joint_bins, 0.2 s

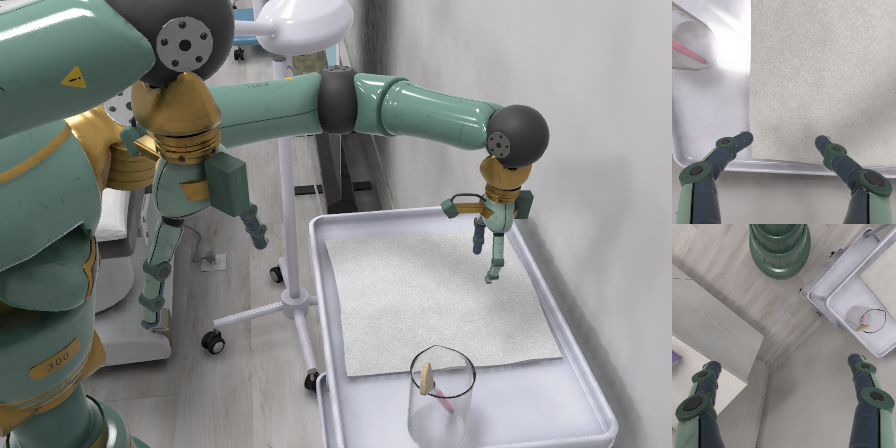R joints 142 12 -104 78 136 -98 -27, 358 11 1224, 0 0 -100, 0 100 0, 83, tips 0 -50 96, 0 49 97. L joints 66 74 -53 84 85 -103 -37, 373 406 980, -7 -6 -100, -71 71 0, 42, tips 0 27 97, 0 -26 97. Torso joints 382. Camera 652 -213 1535, -51 62 -60, 78 63 -1

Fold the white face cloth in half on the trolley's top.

128 128 128 128 128 128 128 255 128 128 128 128 128 128 125 123 125 123 121 135 127 135 128 128 128 128 128 128 128
